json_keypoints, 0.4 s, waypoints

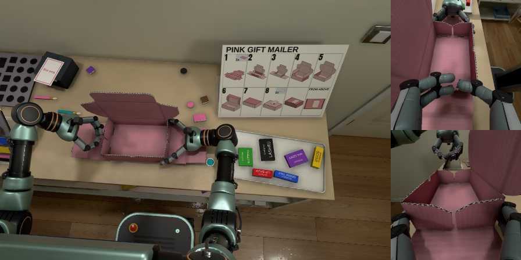R 466 -77 56, -1 95 -31, 100 0 0, 126, tips 0 -86 139, 12 77 143, -12 78 143. L 442 135 118, 0 -67 -74, -100 0 0, 4, tips 0 11 129, 12 -9 130, -12 -10 131. Base. Camera 165 -212 1004, 34 2 -94, 7 -100 0
{"right": {"points": [466.3, -190.9, 93.8, 392.6, -77.3, 56.4, 538.7, -76.5, 56.1], "thumb": [0.0, -85.7, 138.6], "index": [11.5, 77.4, 142.8], "middle": [-11.5, 77.7, 143.1]}, "left": {"points": [441.8, 215.9, 207.4, 429.9, 135.4, 118.4, 453.5, 135.4, 118.4], "thumb": [0.0, 11.0, 129.2], "index": [11.5, -9.5, 130.3], "middle": [-11.5, -10.0, 130.6]}, "base": [0.0, 0.0, 0.000]}

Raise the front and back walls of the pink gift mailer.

{"right": {"points": [466.2, -194.9, 92.7, 392.5, -81.1, 55.9, 538.6, -80.4, 55.6], "thumb": [0.0, -70.1, 144.8], "index": [11.5, 64.5, 147.5], "middle": [-11.5, 63.8, 148.0]}, "left": {"points": [441.8, 211.4, 208.5, 430.0, 131.5, 118.9, 453.6, 131.5, 118.9], "index": [11.5, -9.8, 130.5], "middle": [-11.5, -10.5, 131.3]}, "base": [0.0, -72.6, 0.000]}
